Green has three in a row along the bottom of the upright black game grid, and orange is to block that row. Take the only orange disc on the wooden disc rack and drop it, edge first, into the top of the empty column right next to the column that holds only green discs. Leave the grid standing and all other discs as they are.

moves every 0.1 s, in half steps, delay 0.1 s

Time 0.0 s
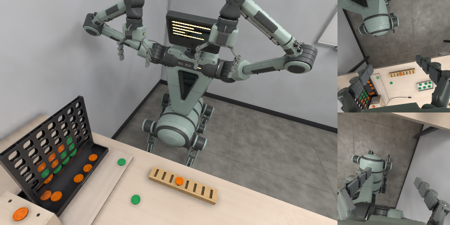C539 R473585438500600500405500532116e415563486 L551568400500600500595500468116e627546400

hold
L499500498
L497502495500498500500e503494505
L495506485500494500500e503488512
L493508475500490500500e502484514
L489510467500486500500e497482512
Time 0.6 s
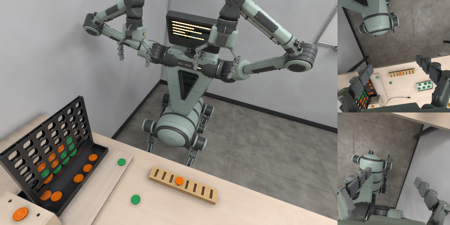C539 R473585438500600500405500532116e415563486 L551569397500600500596500471116e628544402

L485514463500484500500e494482511
L484518455498482501500e490480511
L482520447498478501500e486488504
L480522443498476501500e479498492
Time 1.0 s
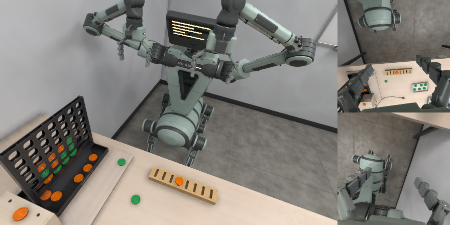C539 R473585438500600500405500532116e415563486 L547572388500600500599500484116e625540404

L477526440500474500460e473506484
L475530437498472501460e472508482
L477532436498470501460e472508482
L479534435498468501500e472508482
